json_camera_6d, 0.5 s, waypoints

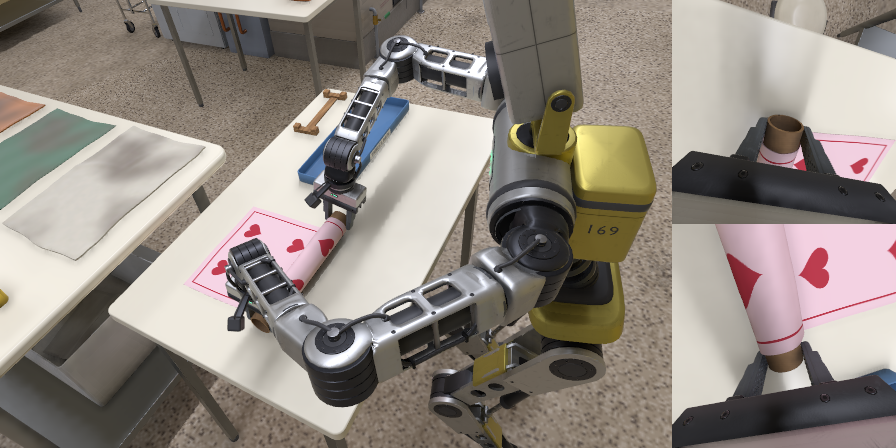R 8 -11 1149, -1 63 77, -86 -40 31, 46. L -148 193 977, -1 64 77, -86 -40 31, 46. Base. Camera 1668, -13 -69 -71
{"right": {"position": [0.008, -0.011, 1.149], "rotation": [-0.504, 0.664, -0.552, -0.864, -0.395, 0.313], "gripper": 0.046}, "left": {"position": [-0.148, 0.193, 0.977], "rotation": [-0.504, 0.663, -0.554, -0.864, -0.396, 0.313], "gripper": 0.046}, "base": [0.000, 0.000, 0.000]}

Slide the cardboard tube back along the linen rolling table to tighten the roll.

{"right": {"position": [0.019, -0.008, 1.143], "rotation": [-0.502, 0.663, -0.555, -0.861, -0.327, 0.389], "gripper": 0.042}, "left": {"position": [-0.137, 0.198, 0.972], "rotation": [-0.503, 0.661, -0.557, -0.861, -0.327, 0.389], "gripper": 0.042}, "base": [0.000, 0.000, 0.000]}
